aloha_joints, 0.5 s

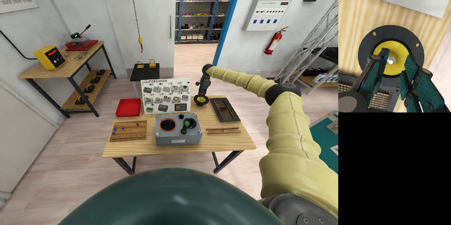R joints 87 42 81 68 -88 -79 -62, 915 -375 125, 0 0 -100, 100 -3 0, 29. Torso joints 750. Base. Head -5 48. Camera 129 -8 777, 67 -6 -74, -9 -100 0
[1.517, 0.742, 1.409, 1.196, -1.538, -1.378, -1.089, 0.26, 0.750, 0.000, 0.000, 0.000, -0.087, 0.838]

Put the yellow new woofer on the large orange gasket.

[1.495, 0.749, 1.385, 1.195, -1.539, -1.335, -1.095, 0.26, 0.750, 0.000, 0.000, 0.000, -0.086, 0.838]
